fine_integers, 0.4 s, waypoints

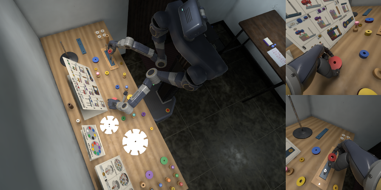R 380 -377 136, 42 5 -91, 12 -99 0, 17, tips 15 25 124, 15 68 126, 7 45 64, -10 42 57, -22 42 52. L 508 0 30, -23 -35 -91, -84 54 0, 32, tips 15 -14 124, 15 -78 125, 6 -45 63, -10 -43 56, -22 -42 51. Base. Camera 656 430 1393, -26 -26 -93, -89 44 13
38010,-37655,13604,-30352,-1854,-6766,1654,1506,2490,12444,1531,6832,12567,662,4456,6399,-1041,4238,5737,-2177,4156,5227,50750,29,3000,13143,-24092,2891,3232,1452,-1417,12397,1450,-7832,12511,625,-4466,6278,-1011,-4338,5576,-2214,-4204,5085,0,0,0

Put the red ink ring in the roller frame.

38010,-37655,12604,-30405,-1867,-6654,222,1563,3104,12295,1609,6126,12432,664,4463,6400,-1058,4263,5713,-2118,4073,5205,50766,-29,3070,13188,-24095,2907,1733,1533,-2335,12319,1611,-6946,12437,627,-4472,6274,-1021,-4362,5552,-2177,-4209,5098,-6,-45,4
